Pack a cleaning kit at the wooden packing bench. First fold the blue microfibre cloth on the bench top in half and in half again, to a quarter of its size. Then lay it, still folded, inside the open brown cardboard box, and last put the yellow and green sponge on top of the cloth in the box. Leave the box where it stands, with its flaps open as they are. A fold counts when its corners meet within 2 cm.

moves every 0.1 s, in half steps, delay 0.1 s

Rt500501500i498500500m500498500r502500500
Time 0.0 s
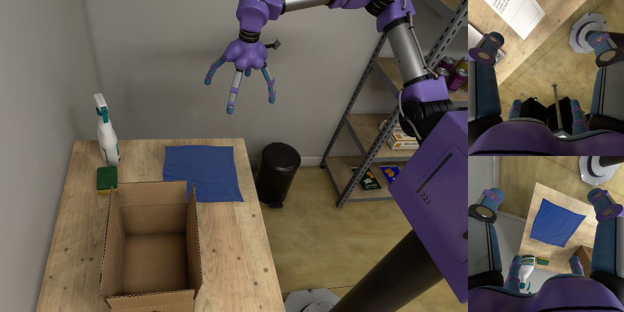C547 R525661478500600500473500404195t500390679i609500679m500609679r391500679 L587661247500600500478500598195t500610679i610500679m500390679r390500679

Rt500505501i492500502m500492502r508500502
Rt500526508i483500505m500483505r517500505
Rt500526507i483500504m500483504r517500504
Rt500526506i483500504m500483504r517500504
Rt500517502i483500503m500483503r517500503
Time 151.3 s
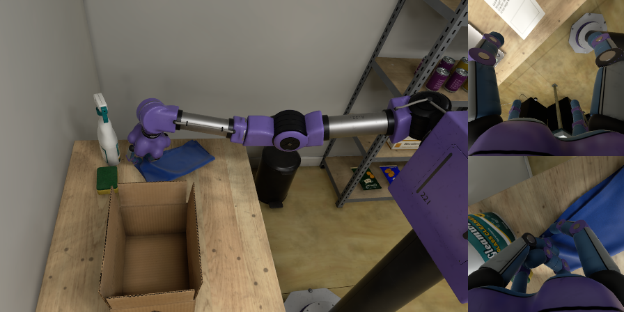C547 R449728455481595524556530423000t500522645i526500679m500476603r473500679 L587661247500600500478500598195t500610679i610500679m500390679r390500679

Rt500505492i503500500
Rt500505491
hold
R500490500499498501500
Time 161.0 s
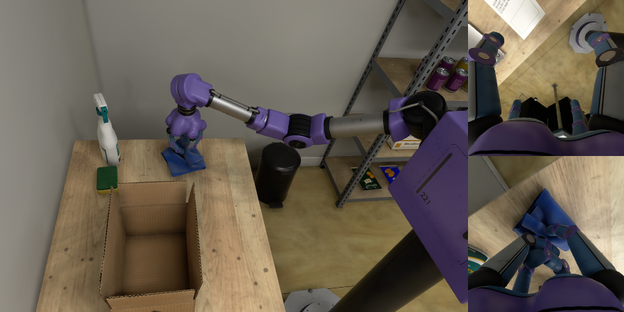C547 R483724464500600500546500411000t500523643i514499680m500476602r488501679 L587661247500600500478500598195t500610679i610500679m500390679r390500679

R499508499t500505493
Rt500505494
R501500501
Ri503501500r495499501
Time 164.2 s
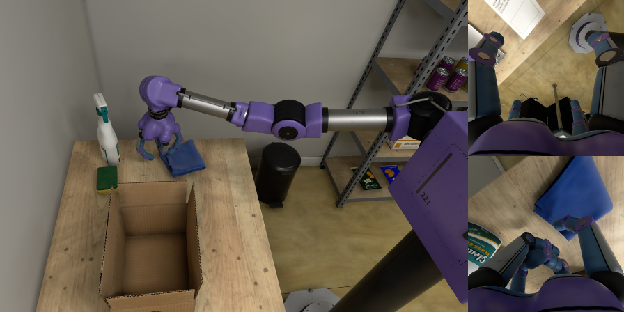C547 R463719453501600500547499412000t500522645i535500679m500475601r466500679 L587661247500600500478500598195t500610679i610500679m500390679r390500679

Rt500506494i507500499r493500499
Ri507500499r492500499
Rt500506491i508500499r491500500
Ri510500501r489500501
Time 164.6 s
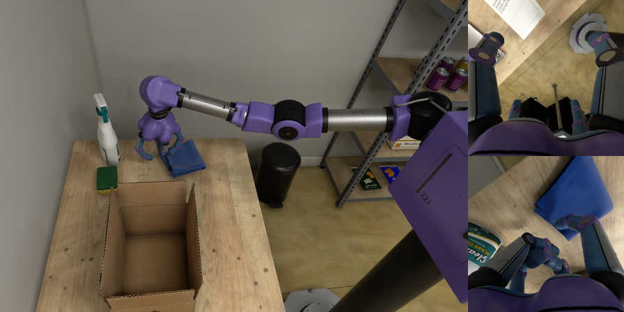C547 R463719453501600500547500412000t500522647i541500678m500476602r459500678 L587661247500600500478500598195t500610679i610500679m500390679r390500679

Ri510500501r490500501
hold
Rt500505493i504500500
Rt500505494
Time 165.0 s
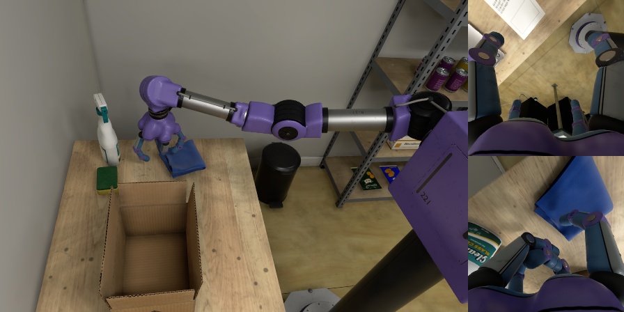C547 R463719453501600500547500412000t500523645i551500679m500475601r449500679 L587661247500600500478500598195t500610679i610500679m500390679r390500679

hold
hold
R508494512500516500500t500506493
R516490526501530501500
R521490535501534501500
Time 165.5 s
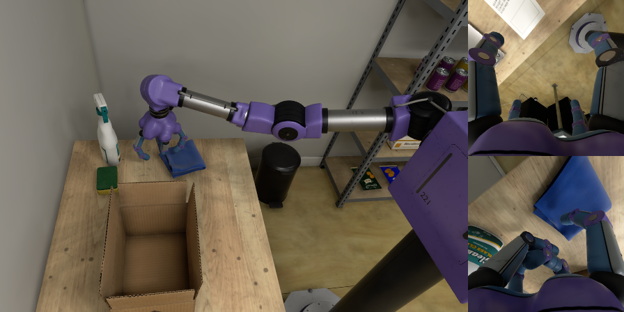C547 R465718456500600501537500407000t500521648i552500679m500475600r448500679 L587661247500600500478500598195t500610679i610500679m500390679r390500679

R523494533499534501500
R523496533497534500500
R526500536499536499500
R526502536501536499500
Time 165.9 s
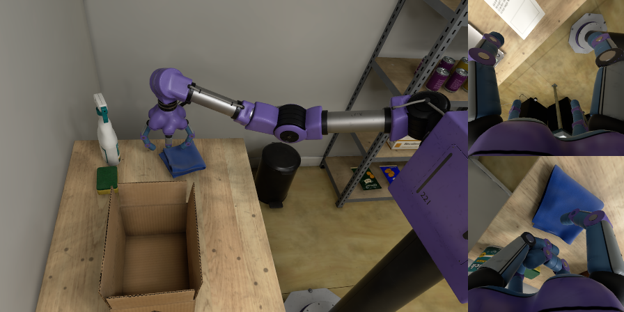C547 R470717463500600500512500401000t500522647i552500679m500475601r448500679 L588661247500600500478500598195t500610679i610500679m500390679r390500679

R526504536501534499500
R527506535499534499500
R528508536499534499500
R526516533500534500500
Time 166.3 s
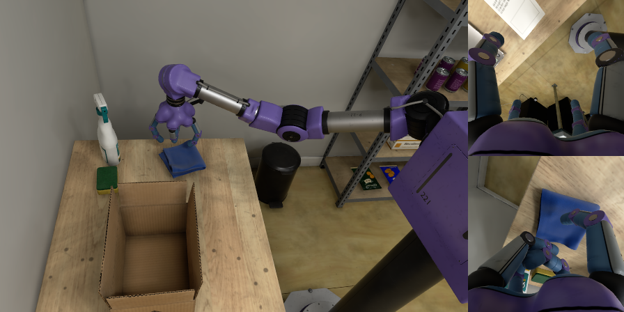C547 R475718471500600500486500401000t500521649i552500679m500475600r448500679 L587661247500600500478500598195t500610679i610500679m500390679r390500679

R523522528500532500500
R515532519499526499500
R507534510499518499500
R501530501
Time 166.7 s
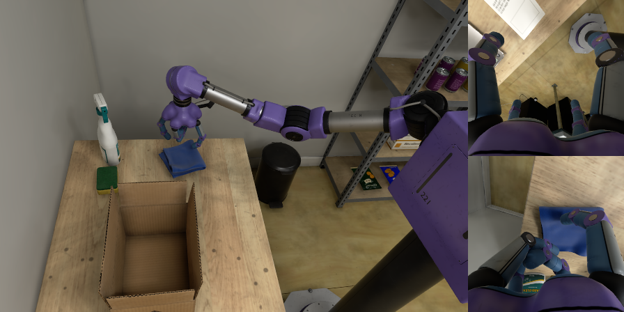C547 R479724475500600500467500405000t500522647i552500679m500475601r448500679 L587661247500600500478500598195t500610679i610500679m500390679r390500679

R497520497
R490508495499500501500
R486502494
R490500495
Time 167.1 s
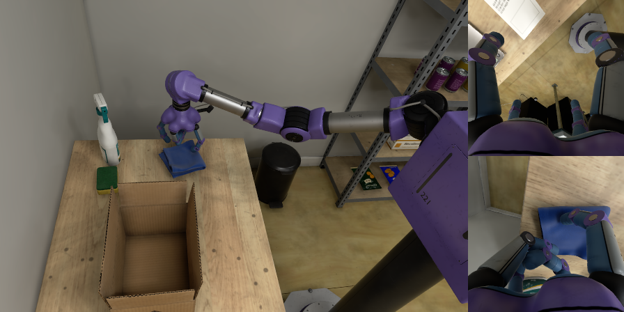C547 R477727475500600499466499406000t500521649i552500679m500475600r448500679 L587661247500600500478500598195t500610679i610500679m500390679r390500679

hold
hold
hold
R506492503
R511486506
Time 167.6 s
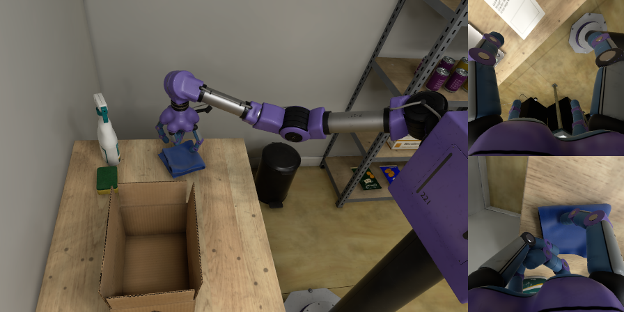C547 R477726474500600499466499406000t500522648i552500679m500475601r448500679 L587661247500600500478500598195t500610679i610500679m500390679r390500679

R515492508
R515504508501498499500
R510514505
R504516502
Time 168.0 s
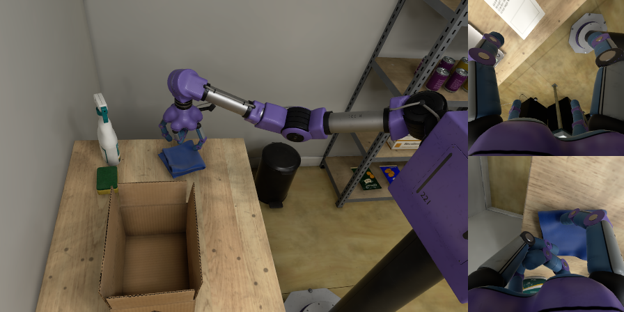C547 R480726476500600500467500406000t500521649i552500679m500475600r448500679 L587661247500600500478500598195t500610679i610500679m500390679r390500679

R500512500
hold
R500500500
hold
R500502500
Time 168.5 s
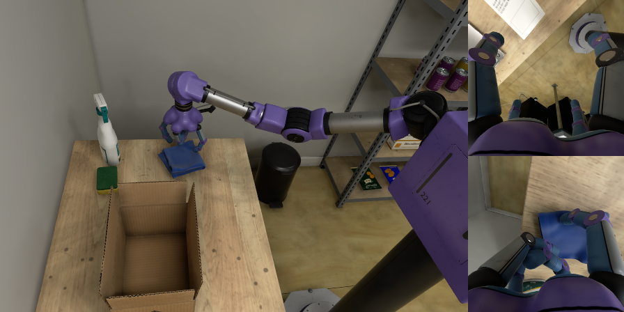C547 R480728476500600500467500406000t500522648i552500679m500475601r448500679 L587661247500600500478500598195t500610679i610500679m500390679r390500679

R496502498
R493500496
R490500495
R490500495
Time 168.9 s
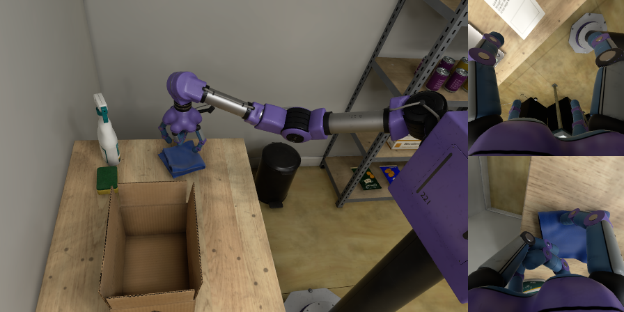C547 R479728475500600500467500406000t500522647i552500679m500475601r448500679 L587661247500600500478500598195t500610679i610500679m500390679r390500679

R490500495
R492502494
R494502497
hold
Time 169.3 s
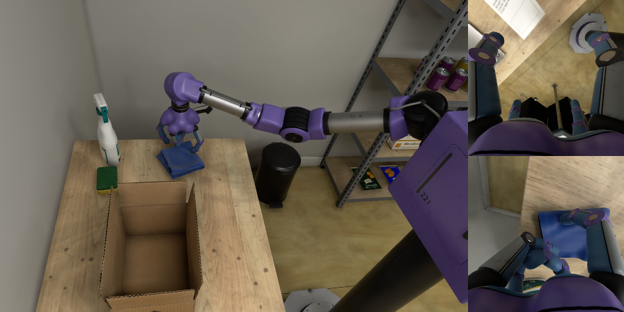C547 R477728474500600500467500405000t500522648i552500679m500475601r448500679 L587661247500600500478500598195t500610679i610500679m500390679r390500679

hold
hold
R516500499499504501500
R534502498499506501500
R545504499
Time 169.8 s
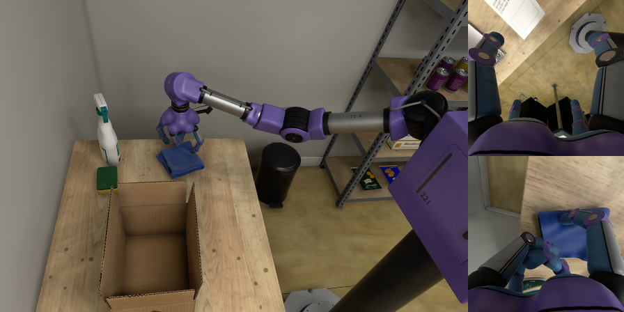C547 R479728474500600500466500406000t500522647i552500679m500475601r448500679 L587661247500600500478500598195t500610679i610500679m500390679r390500679

R550502497499504499500
R550500497499504499500
R545498499500504497500
R535490500500504497500
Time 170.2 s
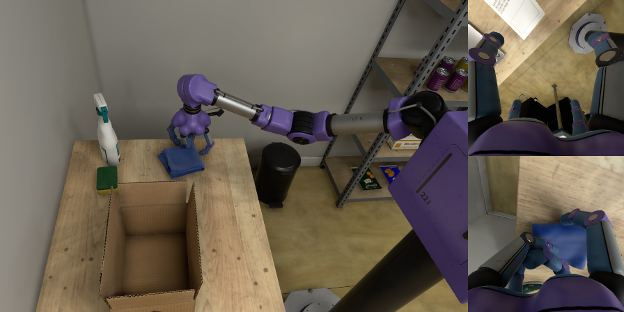C547 R489728474499600500463500407000t500522649i552500679m500475601r448500679 L588661247500600500478500598195t500610679i610500679m500390679r390500679

R521478499499506499500
R503460503499508499500
R486448505499508499500
R486462502
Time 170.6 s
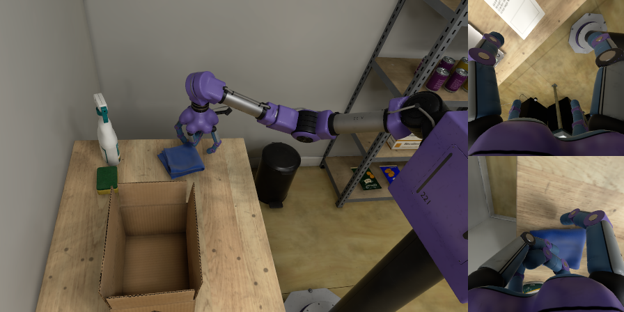C547 R492722474499600500458500409000t500522647i552500679m500475601r448500679 L588661247500600500478500598195t500610679i610500679m500390679r390500679

R494486500
hold
hold
Ri492500501r492500500
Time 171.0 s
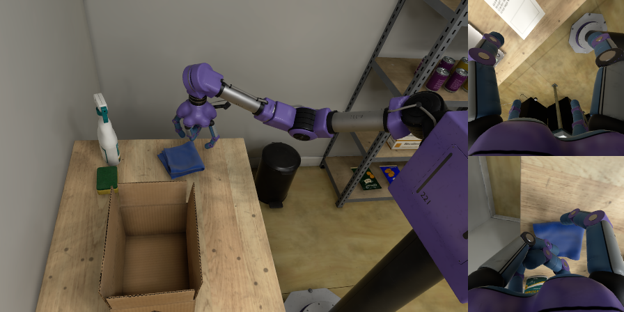C547 R491719474500600500457500410000t500522649i552500679m500475601r448500679 L587661247500600500478500598195t500610679i610500679m500390679r390500679

Ri493500502
Ri493500502
Ri493500502
Ri493500501
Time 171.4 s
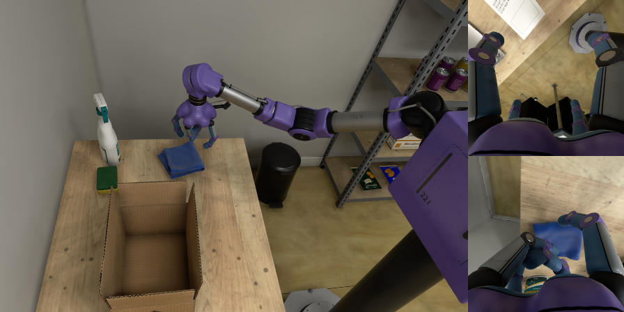C547 R491719474500600500457500410000t500522647i545500681m500475601r441500679 L587661247500600500478500598195t500610679i610500679m500390679r390500679

Ri493500501
Ri493500501
Ri492500500
Rt500506492i490500499
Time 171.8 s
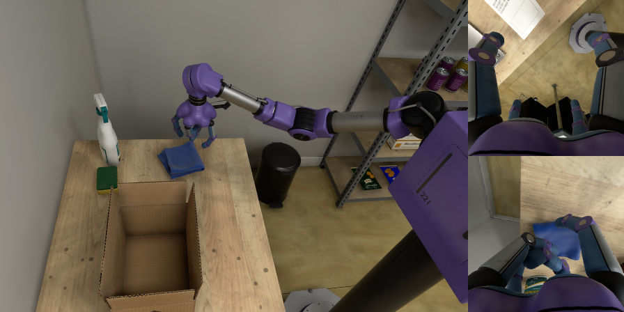C547 R491719474500600500457500409000t500522647i537500682m500476602r440500679 L587661247500600500478500598195t500610679i610500679m500390679r390500679

Rt500506492i489500498
Ri489500497
Ri489500497
Rt500505493i493500500
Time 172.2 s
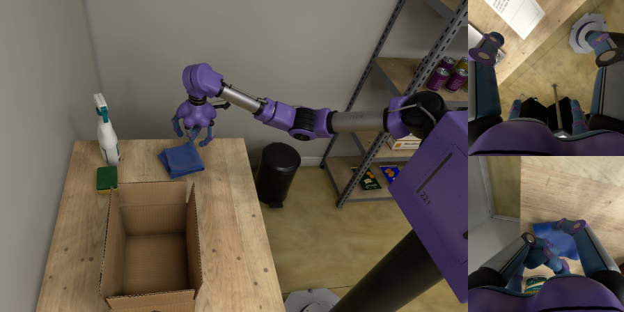C547 R491719474500600500457500409000t500522647i525500680m500475601r440500679 L587661247500600500478500598195t500610679i610500679m500390679r390500679

Ri489500496
Ri488500495
Rt500506491i486500493
Ri488500495
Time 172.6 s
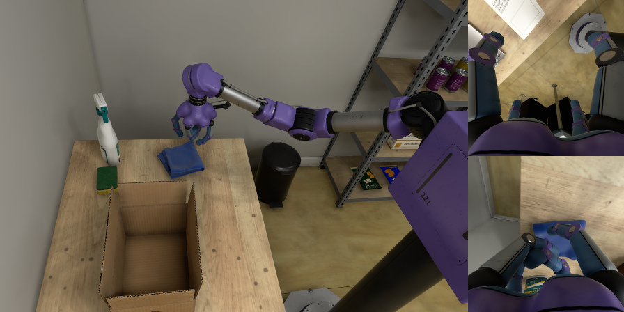C547 R491719474500600500457500409000t500522646i512500676m500476602r440500679 L587661247500600500478500598195t500610679i610500679m500390679r390500679

Ri489500495
Ri490500495
Rt500505493
Rt500505494
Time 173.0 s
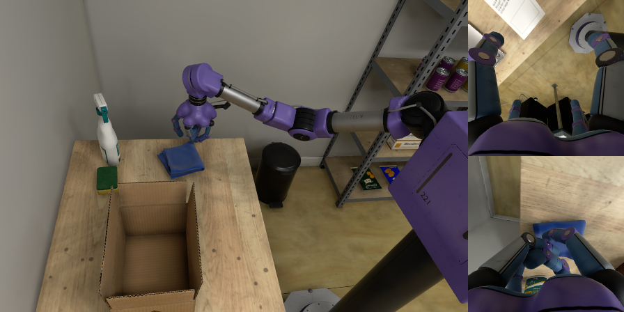C547 R491719474500600500457500409000t500523645i498500670m500475601r440500679 L587661247500600500478500598195t500610679i610500679m500390679r390500679

hold
Rt500506494
hold
Rt500506492
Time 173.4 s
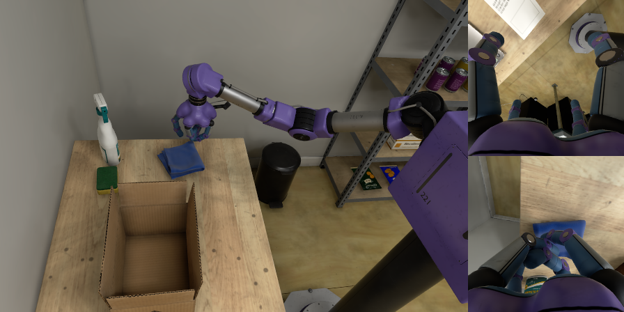C547 R491719474500600500457500410000t500523646i497500669m500476602r440500679 L587661247500600500478500598195t500610679i610500679m500390679r390500679

Ri507500506
Rt500506491
Ri507500506
Rt500505493
Ri502500501
Rt500505494
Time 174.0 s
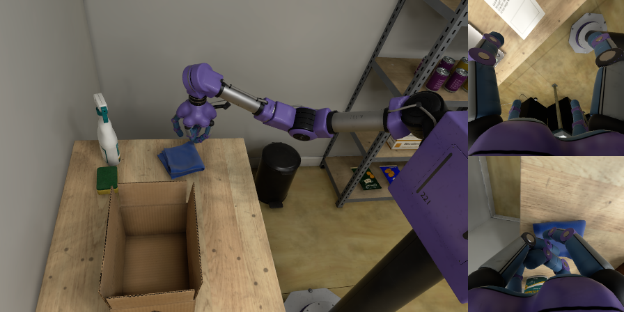C547 R491719474500600500457500409000t500522646i505500675m500475601r440500679 L587661247500600500478500598195t500610679i610500679m500390679r390500679

hold
hold
Rt500506491
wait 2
R482502495499486499500
R464506490499472499500t500505493
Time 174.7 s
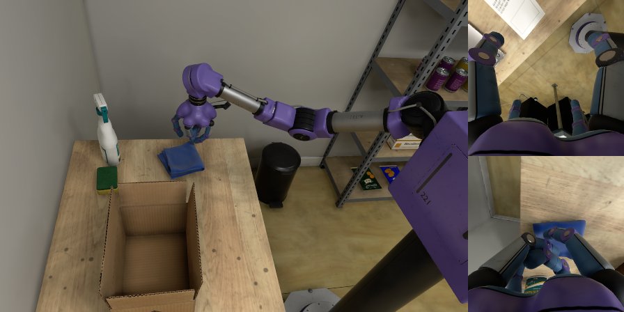C547 R491719474500600500458500409000t500523645i505500675m500475601r440500679 L587661247500600500478500598195t500610679i610500679m500390679r390500679

R455506484500466497500t500505494
R458506484501466499500t500505494
R458506484501466499500
R457506486501466499500
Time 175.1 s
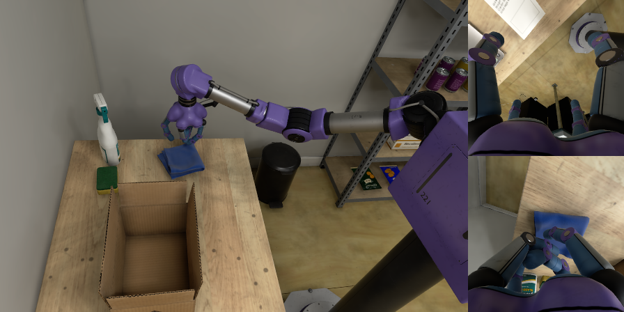C547 R482720471503600499482500402000t500522646i505500675m500475601r440500679 L588661247500600500478500598195t500610679i610500679m500390679r390500679

R455506484500466500500t500506491
R458508487501468501500
R473522492501480501500
R489536497501492501500
